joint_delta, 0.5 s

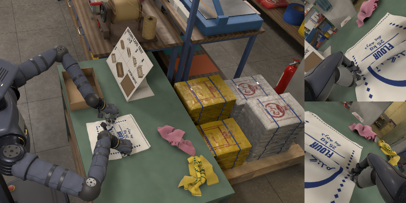R joints 79 39 -96 104 40 -68 78, 582 -133 856, 3 0 -100, 100 -1 3, 0, tips 15 38 124, 24 47 125, 6 47 125, -10 43 56, -22 42 51. L joints 96 30 -118 102 47 -58 92, 582 99 857, 2 0 -100, -100 1 -2, 0, tips 15 -35 125, 24 -49 125, 6 -49 126, -11 -43 56, -22 -42 51. Torso joints 658. Base. Camera 226 -1037 2270, 33 62 -72, 93 -36 11

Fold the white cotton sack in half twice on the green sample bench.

R497500497496499503499500t506542475i492480489m497480486r500500500l501500501 L496499497495499502499570t500533499i498457498m499461499r500503509l501502507
